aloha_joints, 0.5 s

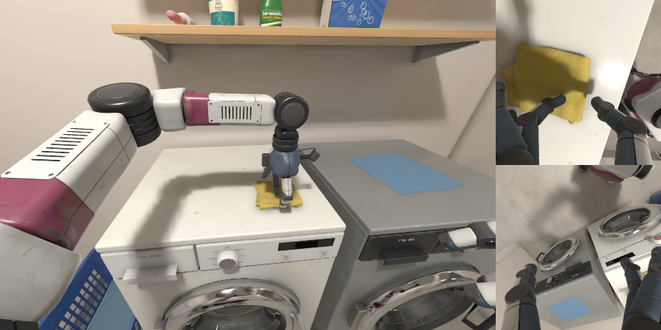R joints 160 39 87 114 121 92 146, 519 -120 1050, 16 6 -99, -35 94 0, 126, tips 0 -76 145, 23 103 129, 0 74 147, -23 103 129. L joints 141 44 73 93 -74 -88 93, 665 248 887, 0 -1 -100, -68 -73 1, 39, tips 0 29 145, 23 -102 129, 0 -27 146, -23 -100 132. Torso joints 59. Camera 289 57 1211, 68 55 -48, 63 -78 0
[2.459, 0.766, 1.276, 1.618, -1.294, -1.533, 1.623, 0.31, 0.000, 0.029, 0.145, 0.023, -0.102, 0.129, 0.000, -0.027, 0.146, -0.023, -0.100, 0.132, 2.797, 0.681, 1.523, 1.998, 2.104, 1.606, 2.556, 1.00, 0.000, -0.076, 0.145, 0.023, 0.103, 0.129, 0.000, 0.074, 0.147, -0.023, 0.103, 0.129, 0.059]

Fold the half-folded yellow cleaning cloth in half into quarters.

[2.439, 0.770, 1.256, 1.631, -1.312, -1.497, 1.628, 0.30, 0.000, 0.029, 0.145, 0.023, -0.102, 0.129, 0.000, -0.027, 0.146, -0.023, -0.103, 0.129, 2.797, 0.681, 1.524, 1.999, 2.105, 1.606, 2.556, 1.00, 0.000, -0.076, 0.145, 0.023, 0.103, 0.129, 0.000, 0.074, 0.147, -0.023, 0.103, 0.129, 0.059]
